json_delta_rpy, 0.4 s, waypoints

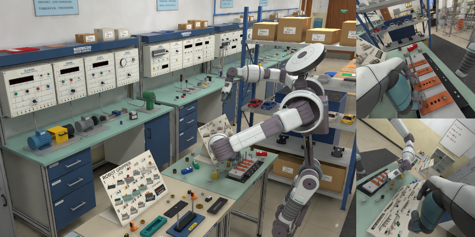R 598 -401 384, 0 0 -100, 17 99 0, 22, tips 24 29 133, 25 88 135, 9 54 92. L 405 -56 35, -30 10 -95, 19 98 4, 11, tips 24 -35 134, 26 -77 136, 9 -56 78. Base. Camera -56 2101 1169, 37 -86 -34, -92 -40 0

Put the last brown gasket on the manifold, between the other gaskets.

{"right": {"position": {"x": -0.2, "y": 0.2, "z": 0.2}, "thumb": {"thumb_x": 0.0, "thumb_y": 0.0, "thumb_z": -0.1}, "index": {"index_x": -0.1, "index_y": 0.0, "index_z": -0.1}, "middle": {"middle_x": 0.0, "middle_y": -0.6, "middle_z": -0.3}}, "left": {"position": {"x": -0.1, "y": 0.0, "z": -4.2}, "rotation": {"roll": 0.0, "pitch": -0.1, "yaw": 0.0}, "grip": 0.00, "thumb": {"thumb_x": 1.0, "thumb_y": -10.0, "thumb_z": -4.0}, "index": {"index_x": 2.0, "index_y": 10.0, "index_z": -5.1}, "middle": {"middle_x": 0.0, "middle_y": 0.0, "middle_z": -0.1}}, "base": {"forward": -0.1, "left": -0.2, "turn_left": 0.0}}
